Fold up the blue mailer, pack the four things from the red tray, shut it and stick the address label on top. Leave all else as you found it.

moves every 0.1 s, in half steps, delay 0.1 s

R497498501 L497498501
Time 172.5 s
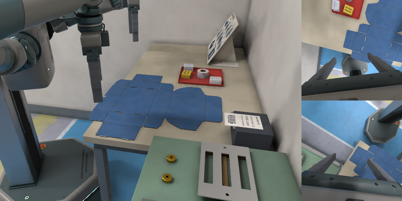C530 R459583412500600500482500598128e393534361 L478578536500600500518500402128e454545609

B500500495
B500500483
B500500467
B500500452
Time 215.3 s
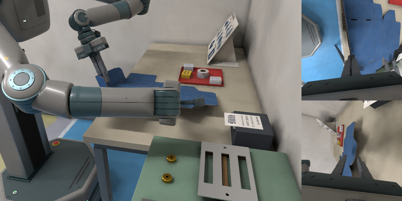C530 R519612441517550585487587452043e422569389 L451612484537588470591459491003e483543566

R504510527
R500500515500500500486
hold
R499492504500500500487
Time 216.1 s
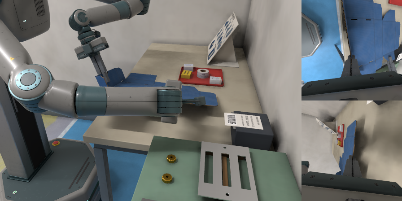C530 R520613446517550585487587452002e423570390 L451612484537588470591459492003e483543566

L497498501
hold
hold
R498490506496498490500 L498502499503500499500
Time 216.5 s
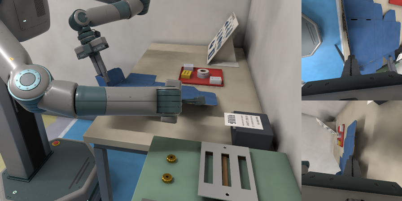C530 R519613446517550585487587452002e423570390 L451612484537588470591459492003e483543566

R497484507491496479500 L496508499
R494478509488494471500 L497512497505500498500
R493478508489496470500 L499512497508500497500
R491480507490496470500 L499512497508500497500
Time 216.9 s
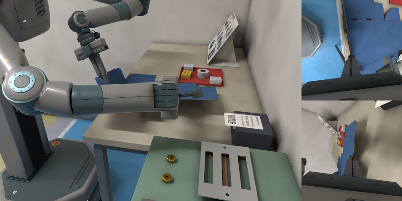C530 R519610447521552583501585447002e419570387 L451614483537589473591459490003e483544563

R491480505493496469500 L500512496508500497500
R489484506493496469500 L500514496506500496500
R486484507493498469500 L500516496506500496500
R483488506496498468500 L501518498508500497500
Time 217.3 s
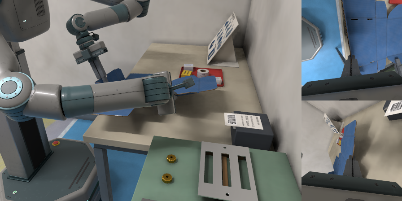C530 R518607447529551581517581443002e413573383 L451617482538590477590459488003e482545559

R479492504498498469500 L501518498508500497500
R478498502500498468500 L501520496509500495500e495500470
R477502499500500468500 L500522494511500494500
R475506498502500468500 L500522494511500494500
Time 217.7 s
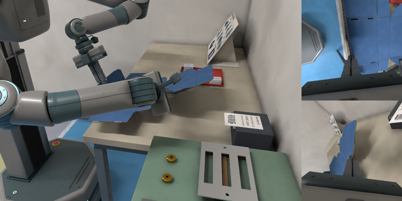C530 R515607447538545581533575442002e404577380 L450621482539590483590458485003e481546554

R471506501501500470500 L501522492511500494500
R469504502501500470500 L502520494509500493500
R467502502501500470500 L502516494507500494500
R466496504499498470500 L503510497505500493500
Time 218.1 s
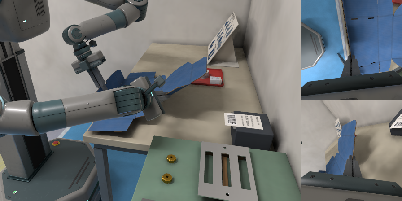C530 R511607445548536580546567442002e394583378 L450625481540591490589459482003e480547548

R465490507498498469500 L503506497
R463484511496496468500
R462482513496496468500
R462482513498494469500
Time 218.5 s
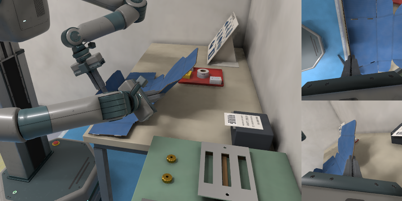C530 R505604446554528579559555441002e385588378 L450626481541591491589458481003e479548546

R461484512498492469500
R461484512499490470500
R461486512499488470500
R461486512499486470500
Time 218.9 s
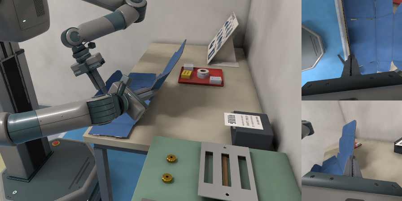C530 R499601447555518581571542443002e378592380 L450626481541591491589458481003e479548546

R461488512500484468500 L504500500
R460490514500482468500
R457492515500480468500
R458494513498478467500
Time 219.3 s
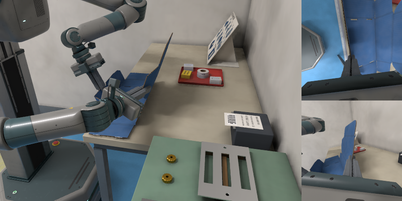C530 R493599448550508586582525449002e374598384 L450626480542591491589457481003e479548546

R456494512498476467500
R458496513496472468500
R458498513497472471500
R470500510497480480500
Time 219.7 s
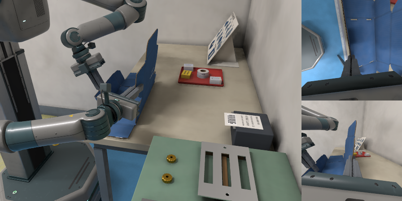C530 R486599450539501592592506461002e375600388 L450626480542590491588457481003e479548546

hold
R493500506
hold
hold
R484500508498496495500
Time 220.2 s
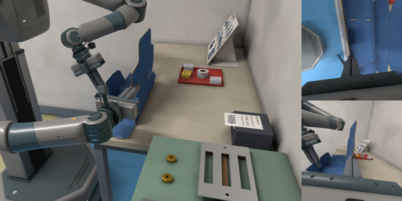C530 R485599450535500594594501465002e376601388 L450626480542590491588457481003e479548546

R472502510496494488500
R463504511496492483500
R461506512496490483500
R461508512495490485500
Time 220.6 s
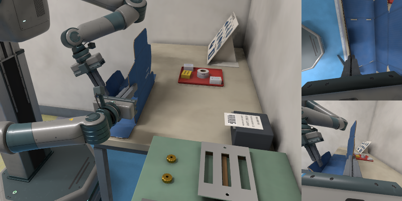C530 R481599451533499594594493467002e373602389 L450626480542590491588457481003e479548546

R462512513493490484500
R462514513493490484500
R464516514493490484500
R464518514493490484500
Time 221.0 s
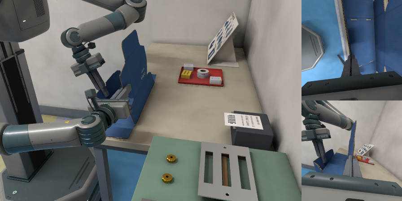C530 R475601452529498596594480471002e370604390 L450626480542590491588457481003e479548546

R464518514493490484500
R466522514493490486500
R468524515493490486500
R468526515493490486500
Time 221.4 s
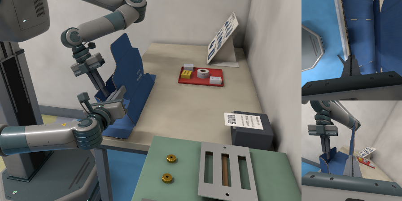C530 R470604453526498597591467475002e368605391 L450626480542590491588457481003e479548546

R471528514492490488500
R480524511494492493500
hold
hold
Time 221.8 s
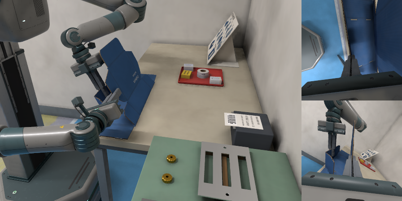C530 R466607454522499598588458480003e366606392 L450626480542590491588457481003e479548546

hold
R509498504501498518500
R523488503503498529500
R534480501505498536500
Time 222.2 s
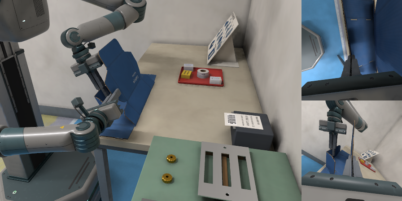C530 R467606454522499598590461480003e368605392 L450626480542590491588457481003e479548546

R537480500506498539500
R539482499506498539500
R539484499506498539500
R542486498507498537500
